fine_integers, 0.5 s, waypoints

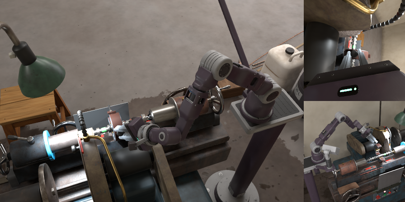R 656 -59 1016, 45 -65 -61, 30 -54 79, 26. Camera 754 558 1928, -22 -61 -77, -94 33 0
65604,-5930,101594,21693,6047,3650,2571

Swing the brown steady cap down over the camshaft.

65828,-7666,102106,23228,5921,4283,2058
